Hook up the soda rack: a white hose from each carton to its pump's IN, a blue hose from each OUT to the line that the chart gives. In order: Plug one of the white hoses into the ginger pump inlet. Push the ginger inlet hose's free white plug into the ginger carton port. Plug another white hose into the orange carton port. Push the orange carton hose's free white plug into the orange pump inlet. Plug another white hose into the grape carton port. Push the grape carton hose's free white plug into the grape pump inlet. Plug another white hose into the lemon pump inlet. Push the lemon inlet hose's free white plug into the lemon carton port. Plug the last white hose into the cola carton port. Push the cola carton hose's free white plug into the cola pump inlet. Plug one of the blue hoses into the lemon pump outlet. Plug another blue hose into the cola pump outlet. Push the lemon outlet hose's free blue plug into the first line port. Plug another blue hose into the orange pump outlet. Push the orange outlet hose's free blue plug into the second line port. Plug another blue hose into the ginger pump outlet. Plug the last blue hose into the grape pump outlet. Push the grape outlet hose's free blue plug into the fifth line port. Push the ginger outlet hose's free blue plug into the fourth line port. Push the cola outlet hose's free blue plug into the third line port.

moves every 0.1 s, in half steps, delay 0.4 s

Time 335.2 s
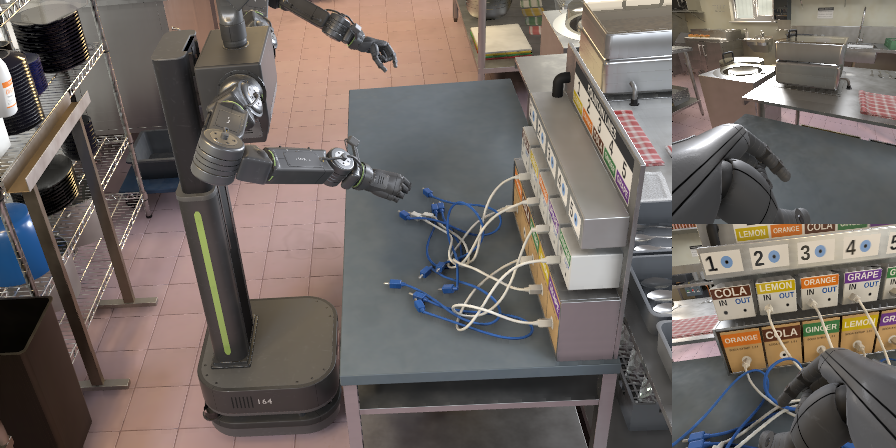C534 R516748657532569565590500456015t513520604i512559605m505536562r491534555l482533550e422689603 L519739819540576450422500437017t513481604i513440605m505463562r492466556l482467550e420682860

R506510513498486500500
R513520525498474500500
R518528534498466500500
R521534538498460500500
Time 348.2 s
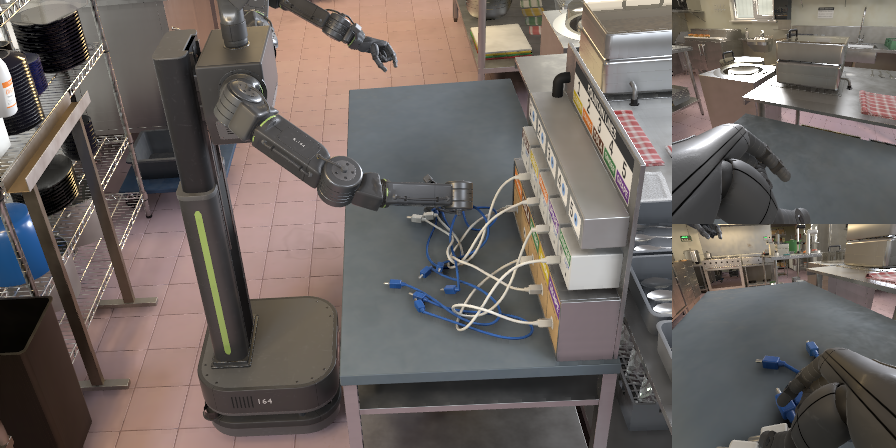C534 R536784687441572537552500585015t512520605i512559606m506536563r492534556l482533550e482731643 L519739820540576450422500437017t513481604i513440605m505463562r492466556l482467550e420681860

hold
hold
hold
hold
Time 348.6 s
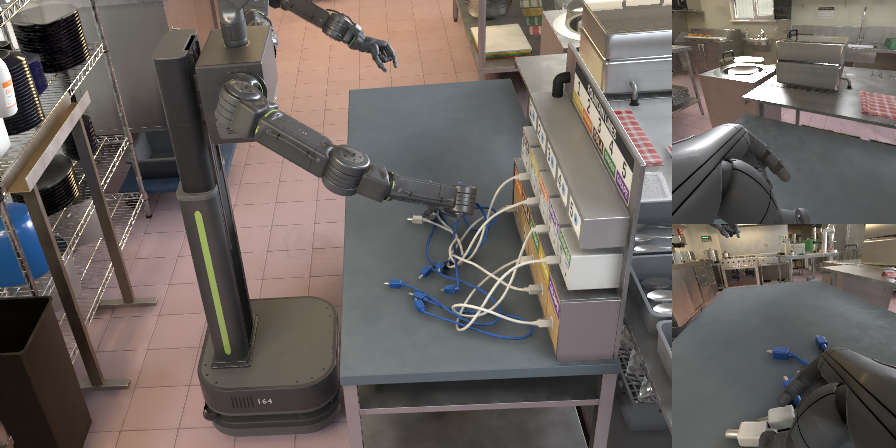C534 R535785684439572534548500588015t512520605i512559606m506536563r492534556l482533550e484727644 L519739820540576449422500437017t513481604i513440605m505463562r492466556l482467550e420681860

hold
R496498500
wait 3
R490500503500494496500i500499500
R481502506497488492500
R467506512495480489500
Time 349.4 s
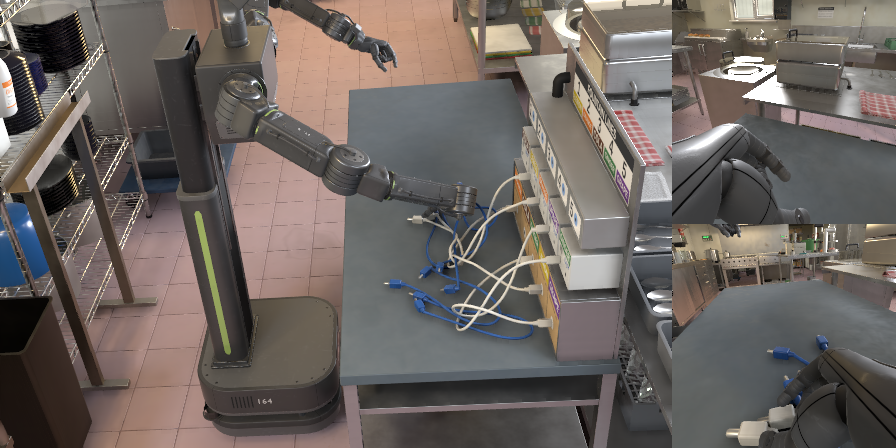C534 R535785685439572533548500588015t512520605i512559606m506536563r492534556l482533550e484726644 L519739820540576450422500437017t513481604i513440605m505463562r492466556l482467550e420681860

R459508513494474485500
R459512513494472485500e494492483
R465516512494474487500
R475522509497480490500
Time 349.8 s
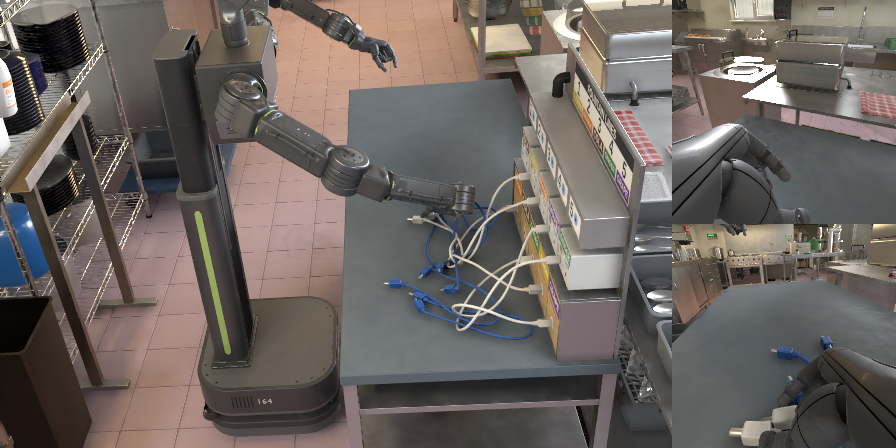C534 R533785685440574531544499590014t512520605i513559606m506536563r492534556l482533550e484726643 L519739820540576449422500437017t513481604i513440605m505463562r492466556l482467550e420681860

R483524506497486494500
R490522501
R496518498
R498512498
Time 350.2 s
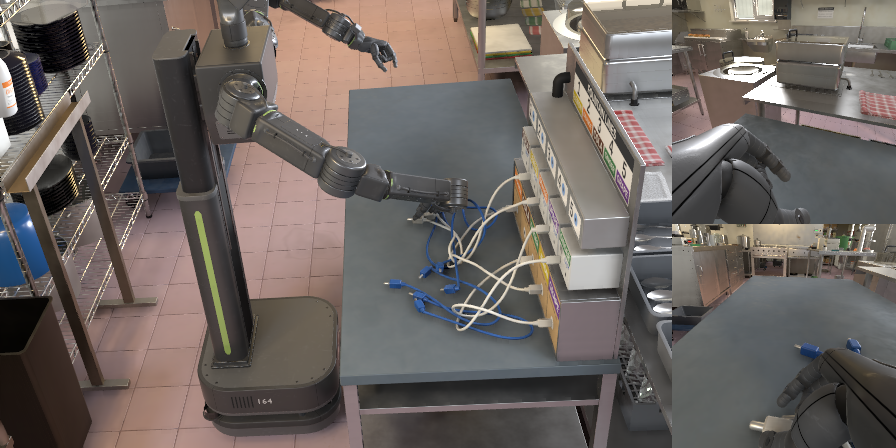C534 R528788687442579519531500595014t512520605i513558606m506536563r492534556l482533550e482725640 L519739820540576450422500437017t513481604i513440605m505463562r492466556l482467550e420681860

R498506498500500498500
hold
hold
Rr500499500
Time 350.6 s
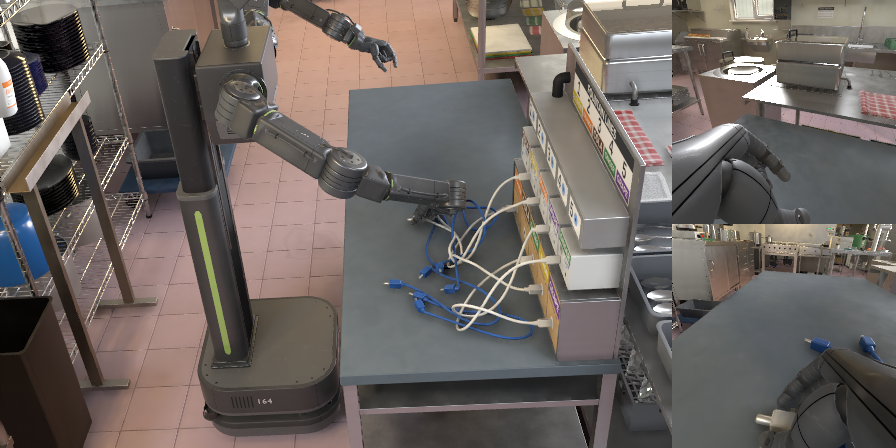C534 R527791687443580516527500596014t512520605i513558606m506536563r492534556l482533550e483726641 L519739820540576450422500437017t513481604i513440605m505463562r492466556l482467550e420681860

hold
Rt500504500i500495500
Rt500506500i500493500
Rt500506500i500492500r500501500
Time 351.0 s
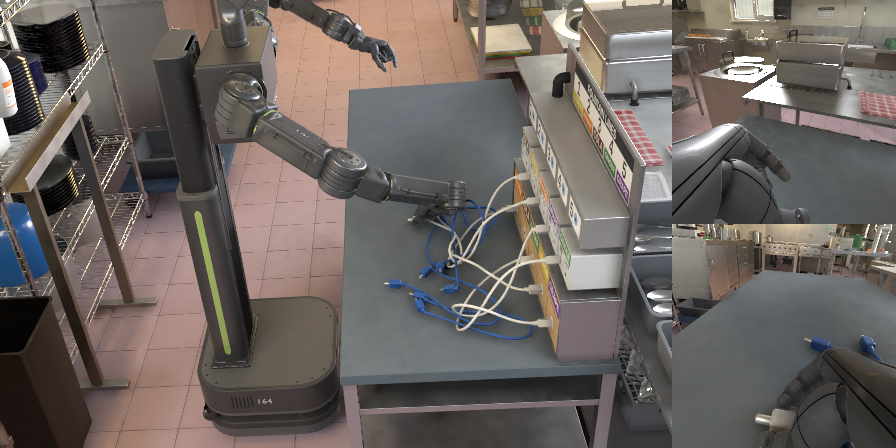C534 R527792687444581516527499596014t512520605i513558606m506536563r492533556l482533550e482727641 L519739820540576450422500437017t513481604i513440605m505463562r492466556l482467550e420681860

Rt500506500i501492500
Rt500502499i501495499
Rt501512496i502487495m500500499r500500499
Rt502522491i504478489m500500497r500500497l500500498
Rt504529487i506473486
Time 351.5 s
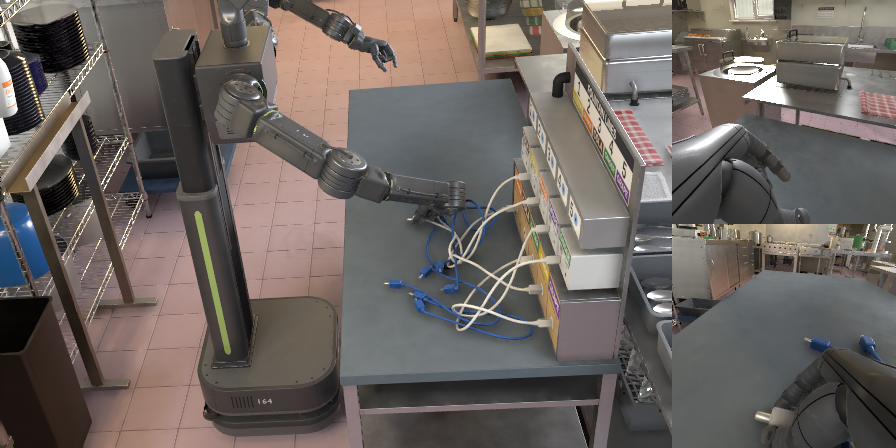C534 R527792687444581516527499596007t512525605i513552606m506536563r492534556l482533550e482727641 L519739820540576449422500437017t513481604i513440605m505463562r492466556l482467550e420681860

Rm500500497l500500498
Rm500500497r500500498l500500498
Rr500500498
Rm500500497r500500498l501500498
